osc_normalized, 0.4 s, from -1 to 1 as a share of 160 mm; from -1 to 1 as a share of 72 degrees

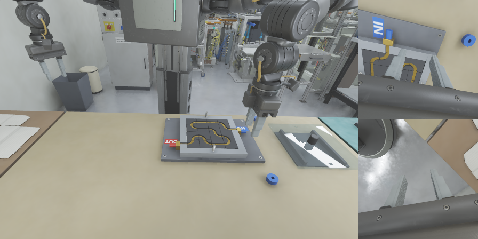R 405 -340 994, 0 0 -100, 94 -33 0, 45. L 454 426 945, 0 0 -100, 96 27 0, 45. Base. Camera 924 325 1265, -79 -22 -57, -28 96 2

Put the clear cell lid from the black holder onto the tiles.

[0.000, 0.000, 0.000, 0.000, 0.000, 0.000, 0.18, -0.221, 0.648, 0.000, 0.000, 0.000, 0.000, 0.18, 0.000, 0.000, 0.000]
